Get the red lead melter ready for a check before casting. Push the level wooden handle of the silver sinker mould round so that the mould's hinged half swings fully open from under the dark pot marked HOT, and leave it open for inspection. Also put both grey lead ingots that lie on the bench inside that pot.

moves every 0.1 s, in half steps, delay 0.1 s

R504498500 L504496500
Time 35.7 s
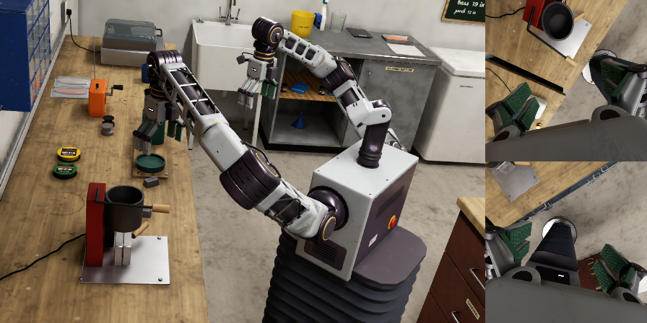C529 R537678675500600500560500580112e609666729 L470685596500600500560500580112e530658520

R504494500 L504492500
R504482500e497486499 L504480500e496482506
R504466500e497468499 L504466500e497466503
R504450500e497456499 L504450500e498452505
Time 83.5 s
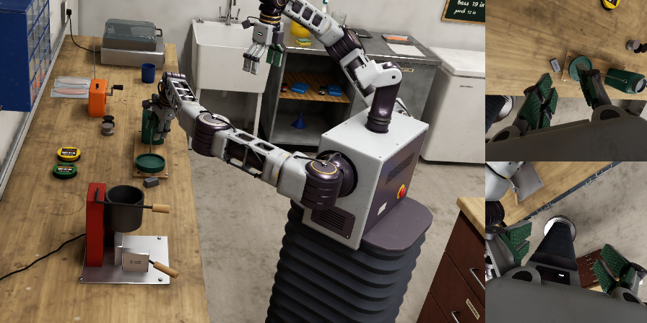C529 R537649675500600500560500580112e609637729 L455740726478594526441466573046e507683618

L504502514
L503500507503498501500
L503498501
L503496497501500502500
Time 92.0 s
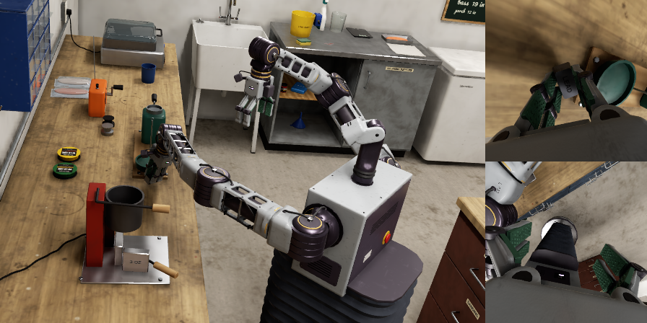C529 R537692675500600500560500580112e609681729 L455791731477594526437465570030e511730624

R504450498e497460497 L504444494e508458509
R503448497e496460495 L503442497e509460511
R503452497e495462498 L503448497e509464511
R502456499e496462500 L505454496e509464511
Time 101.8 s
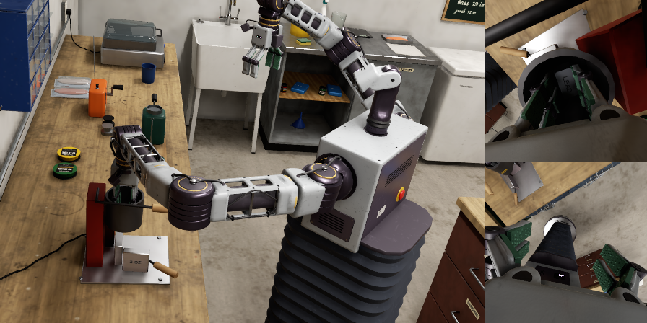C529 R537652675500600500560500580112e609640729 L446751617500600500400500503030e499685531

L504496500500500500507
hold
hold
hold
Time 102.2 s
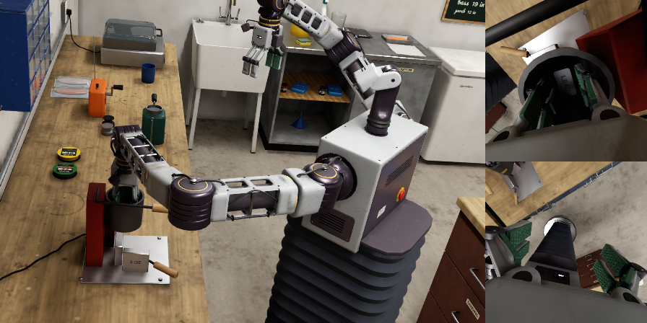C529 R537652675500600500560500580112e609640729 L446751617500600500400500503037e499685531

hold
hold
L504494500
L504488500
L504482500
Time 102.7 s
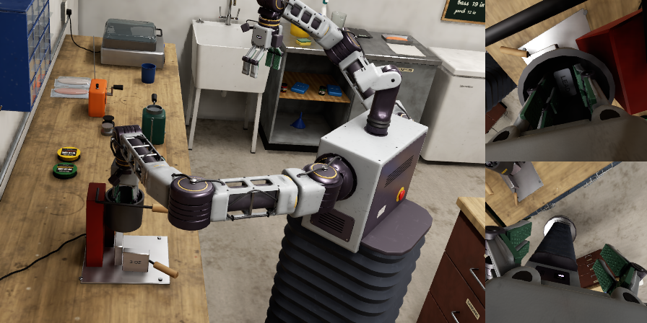C529 R537652675500600500560500580112e609640729 L446751617500600500400500503037e499685531

L503476501
L503470501
L503466501
L504460500
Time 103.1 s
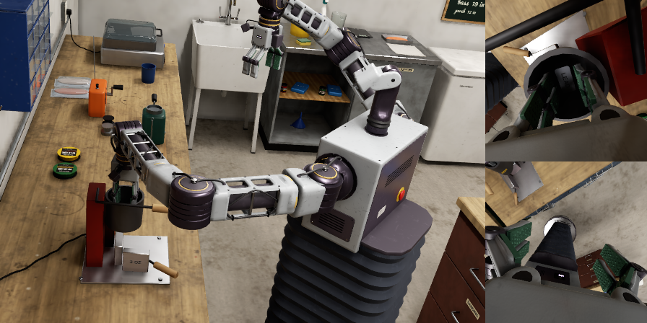C529 R537652675500600500560500580112e609640729 L446747617500600500400500503037e499684531

L504454500
L503450501
L501450502498500501506
L503450501
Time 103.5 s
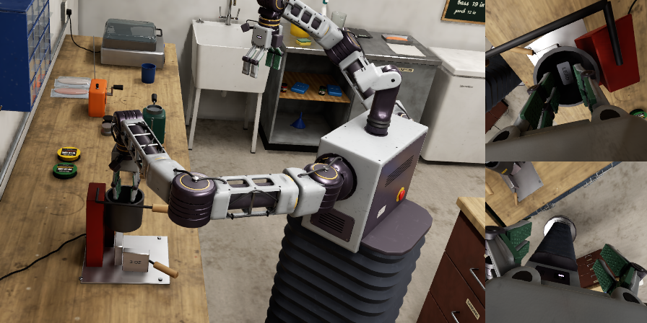C529 R537652675500600500560500580112e609640729 L446740617500600500400500503037e499682531

L504448500500500500520
L504446500e498482510
L506446499500500500527e498480510
L506446499
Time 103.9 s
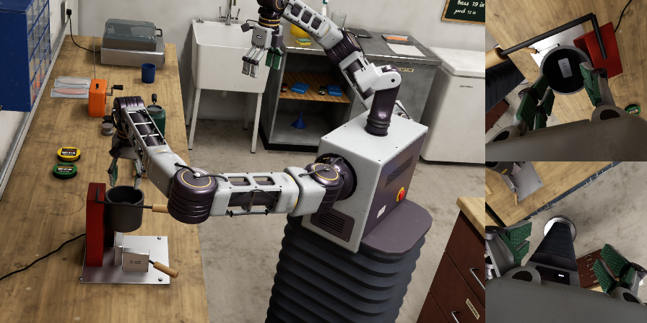C529 R537652675500600500560500580112e609640729 L446729618500600500400500503059e499679532

L508444499500500500526
L509448501
L510452504500500500521
L515454505
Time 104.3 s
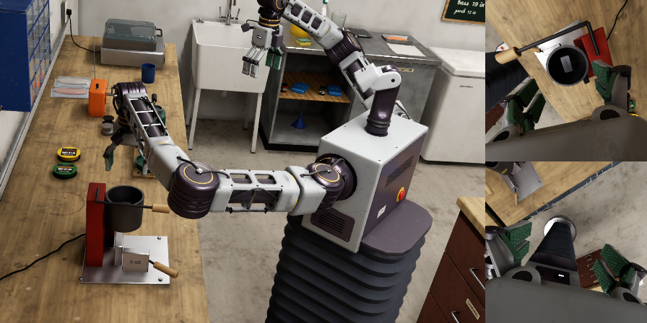C529 R537652675500600500560500580112e609640729 L446717617500600500400500503095e499676532

L519456503498500501510
L521462504
L522466506
L520474507
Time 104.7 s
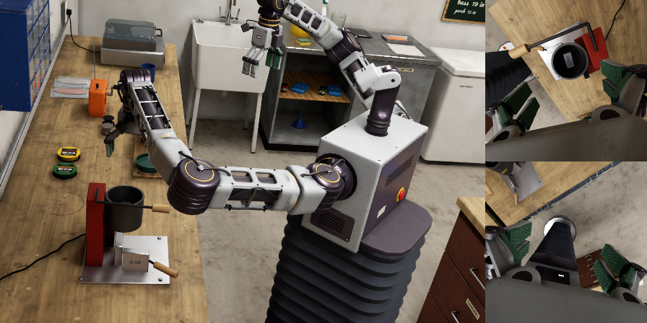C529 R537652675500600500560500580112e609640729 L449708618500600500400500503112e499674533

L518480506
L512486503
L508490503
L505492502
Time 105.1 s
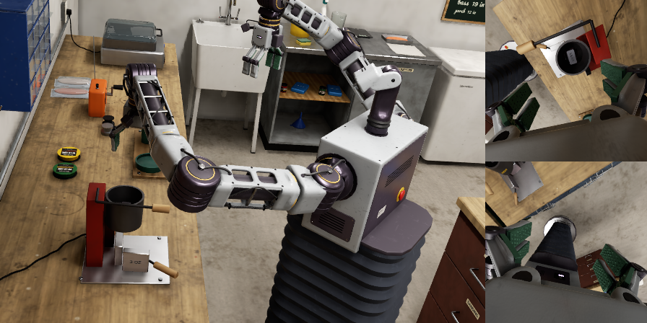C529 R537652675500600500560500580112e609640729 L452704619500600500400500503112e499673534

hold
L504496500
hold
hold
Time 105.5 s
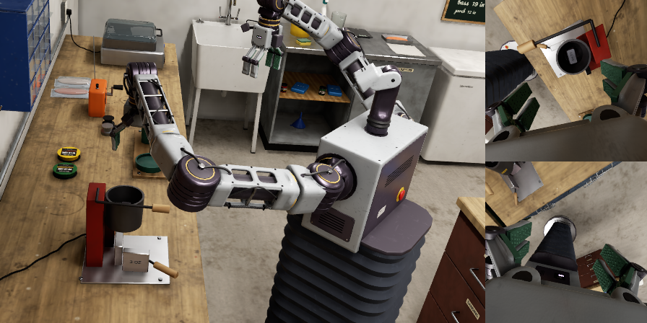C529 R537652675500600500560500580112e609640729 L453703619500600500400500503112e499673534

hold
hold
hold
hold
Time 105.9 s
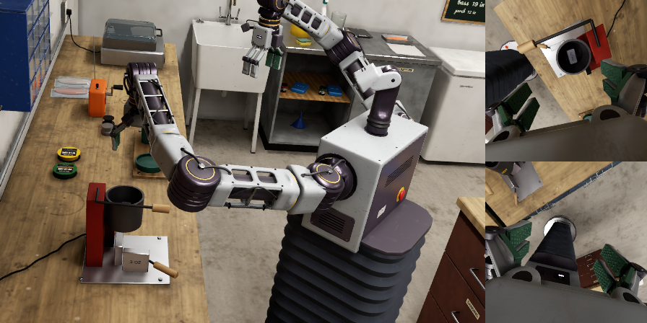C529 R537652675500600500560500580112e609640729 L453704619500600500400500503112e499673534

hold
hold
hold
hold
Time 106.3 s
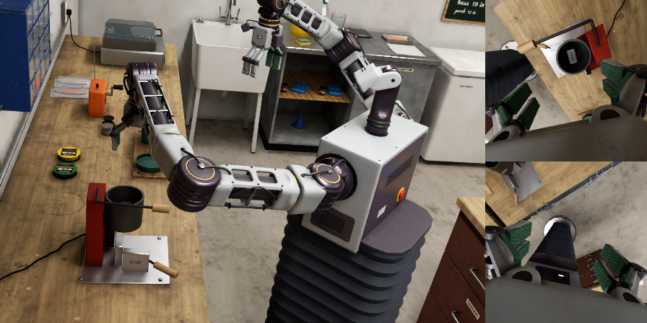C529 R537652675500600500560500580112e609640729 L453704619500600500400500503112e499673534

done
